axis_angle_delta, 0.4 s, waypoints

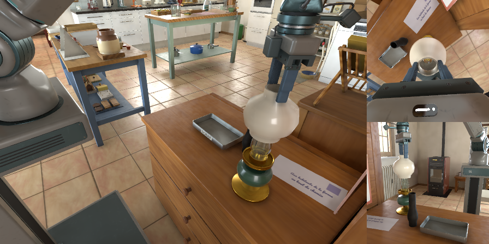R 507 -446 340, 0 1 -100, -65 -76 0, 51. Camera 95 -625 533, 51 64 -57, 77 -63 -1

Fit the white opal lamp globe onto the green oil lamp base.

position: 0.1 0.1 -3.8; rotation: 0.15 0.41 0.90 0.1; gripper: 4.1
